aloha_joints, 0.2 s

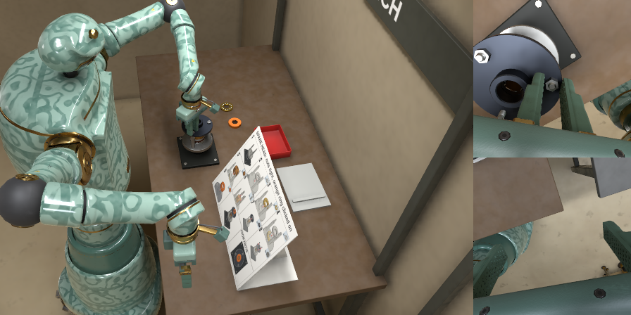R joints 12 129 -17 115 147 -82 34, 330 -465 319, 1 0 -100, 0 -100 0, 110. L joints 108 36 -116 123 113 -82 66, 365 135 160, -1 0 -100, -67 -74 1, 19. Torso joints 392. Base. Camera 347 -1014 1290, 10 66 -74, 99 -10 5
[1.878, 0.621, -2.016, 2.145, 1.977, -1.432, 1.159, 0.18, 0.207, 2.252, -0.288, 2.006, 2.572, -1.427, 0.585, 1.00, 0.392, 0.000, 0.000, 0.000]

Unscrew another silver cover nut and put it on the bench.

[1.824, 0.639, -1.955, 2.146, 1.978, -1.501, 0.680, 0.18, 0.207, 2.252, -0.288, 2.006, 2.572, -1.427, 0.585, 1.00, 0.392, 0.000, 0.000, 0.000]
